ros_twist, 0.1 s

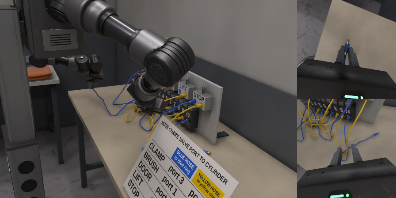R 400 -265 195, 61 35 -71, 50 -87 0, 30. L 363 454 93, 2 50 -87, 100 -2 1, 14. Base. Camera -190 -1161 687, 48 80 -37, 86 -51 3

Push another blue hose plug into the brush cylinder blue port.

right_twist: {linear: {x: 0.000, y: 0.000, z: 0.000}, angular: {x: 0.00, y: 0.00, z: 0.00}}
right_gripper: {position: 0.030}
left_twist: {linear: {x: 0.146, y: -0.169, z: 0.130}, angular: {x: -0.06, y: -0.06, z: -0.99}}
left_gripper: {position: 0.000}
cmd_vel: {linear: {x: 0.000, y: 0.000}, angular: {z: 0.00}}
